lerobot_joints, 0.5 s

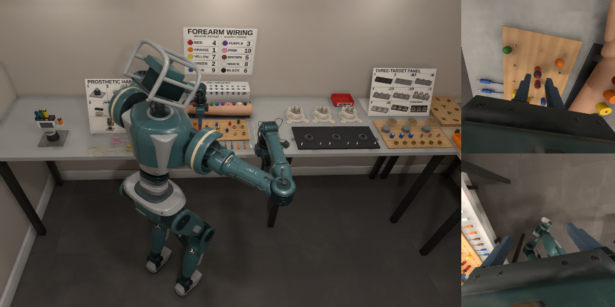R joints 108 91 -102 136 -86 95 -90, 290 -343 1022, 0 0 -100, -71 -70 0, 110. L joints 75 38 -89 93 -103 82 4, 480 172 881, 0 0 -100, 79 62 0, 29. Torso joints 428. Base. Camera -681 -781 2120, 60 38 -71, 58 -81 6
{"right_j1.pos": 108.1, "right_j2.pos": 91.2, "right_j3.pos": -101.6, "right_j4.pos": 135.7, "right_j5.pos": -85.6, "right_j6.pos": 94.9, "right_j7.pos": -89.8, "right_grip.pos": 100, "left_j1.pos": 74.6, "left_j2.pos": 38.3, "left_j3.pos": -89.4, "left_j4.pos": 93.1, "left_j5.pos": -102.7, "left_j6.pos": 81.8, "left_j7.pos": 4.0, "left_grip.pos": 27, "t1.pos": 428.4, "forward.pos": 0.0, "left.pos": 0.0, "turn_left.pos": 0.0}

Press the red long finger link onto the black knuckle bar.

{"right_j1.pos": 108.1, "right_j2.pos": 91.2, "right_j3.pos": -101.6, "right_j4.pos": 135.7, "right_j5.pos": -85.6, "right_j6.pos": 94.9, "right_j7.pos": -89.8, "right_grip.pos": 100, "left_j1.pos": 73.7, "left_j2.pos": 38.2, "left_j3.pos": -89.8, "left_j4.pos": 93.1, "left_j5.pos": -103.5, "left_j6.pos": 80.9, "left_j7.pos": 4.2, "left_grip.pos": 27, "t1.pos": 428.4, "forward.pos": -0.1, "left.pos": 0.1, "turn_left.pos": 0.0}
